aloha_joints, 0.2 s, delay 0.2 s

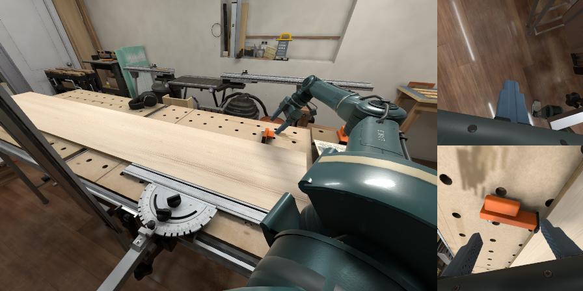R joints 104 88 -104 46 117 -79 -93, 378 -714 84, 44 20 -88, -70 69 -19, 86. L joints 116 54 -101 120 -88 85 56, 436 206 165, 31 1 -95, -16 -98 -7, 0. Torso joints 388. Base. Head -45 35. Camera 92 -62 433, 58 -58 -57, -71 -71 0
[2.031, 0.940, -1.755, 2.101, -1.535, 1.483, 0.976, 0.00, 1.814, 1.537, -1.817, 0.795, 2.045, -1.386, -1.618, 0.79, 0.388, 0.000, 0.000, 0.000, -0.784, 0.611]

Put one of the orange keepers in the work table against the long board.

[2.030, 0.939, -1.755, 2.101, -1.535, 1.483, 0.976, 0.00, 1.713, 1.493, -1.836, 0.592, 2.343, -1.406, -1.567, 0.79, 0.388, 0.000, 0.000, 0.000, -0.783, 0.611]
